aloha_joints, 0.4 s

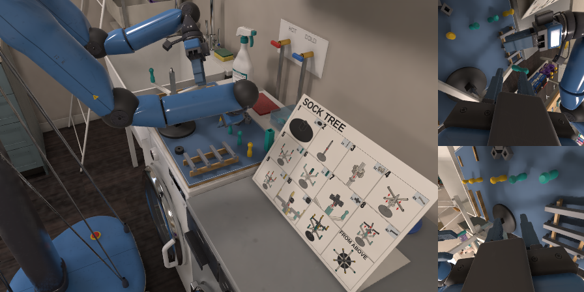R joints 12 25 70 43 -102 -8, 576 -169 974, 0 68 -73, 4 -73 -68, 36. L joints -16 30 81 42 -102 -2, 555 -77 1070, -12 -65 -75, -46 -63 62, 31. Torso joints 793. Base. Camera 174 -983 1570, 35 71 -62, 90 -44 0
[-0.288, 0.523, 1.410, 0.734, -1.778, -0.027, 0.33, 0.210, 0.438, 1.228, 0.751, -1.785, -0.131, 0.38, 0.793, 0.000, 0.000, 0.000]

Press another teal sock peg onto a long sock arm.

[-0.163, 0.511, 1.336, 0.991, -1.687, 0.345, 0.00, -0.038, 0.576, 1.166, 0.259, -1.726, 0.081, 0.38, 0.793, 0.000, 0.000, 0.000]
